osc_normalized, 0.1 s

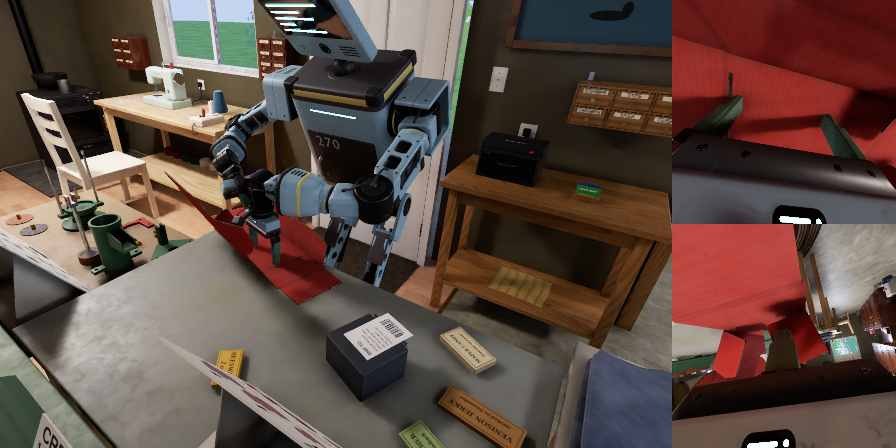R 353 -190 848, 26 79 -56, -95 32 1, 0. L 467 -12 815, 1 0 -100, -24 -97 0, 109. Base. Camera 1112 695 1424, -72 -51 -48, -58 81 2

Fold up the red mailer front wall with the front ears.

[0.024, 0.037, 0.014, 0.000, 0.000, 0.000, 1.00, 0.000, 0.000, 0.000, 0.000, 0.000, 0.000, -0.99, 0.000, 0.000, 0.000]
